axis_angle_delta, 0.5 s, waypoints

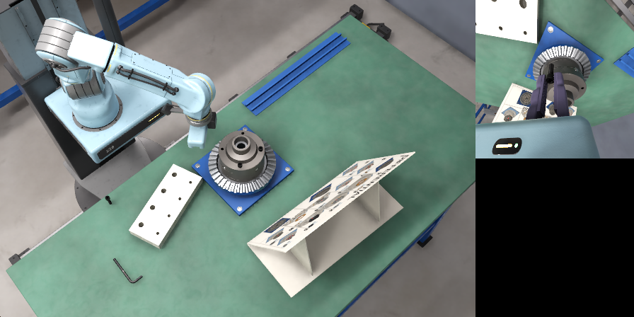R 483 127 183, 0 0 -100, -68 74 0, 12. Base. Camera 1176 -290 1453, -39 30 -87, 66 75 -4

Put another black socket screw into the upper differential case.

position: 3.3 3.8 -0.1; rotation: 0.14 -0.05 0.99 2.5; gripper: 0.7
